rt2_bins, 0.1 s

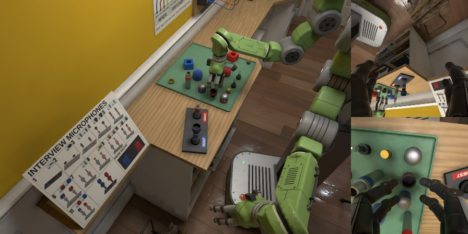R 423 -144 97, 0 0 -100, 19 98 0, 38, tips 18 -27 147, 18 27 147, -18 27 147, -18 -27 147. L 304 503 181, 26 -43 -87, 85 52 0, 126, tips 18 74 147, 18 -74 147, -18 -74 147, -18 74 147. Base. Camera 435 830 946, 12 -64 -76, -98 -20 0

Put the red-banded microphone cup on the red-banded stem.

0 128 128 118 129 128 125 177 128 128 128 128 128 128 128 128 128 128 128 128 128 128 128 128 128 128 0 128 128 128 128 128 128 128 128 128 128 128 128 128 128 128
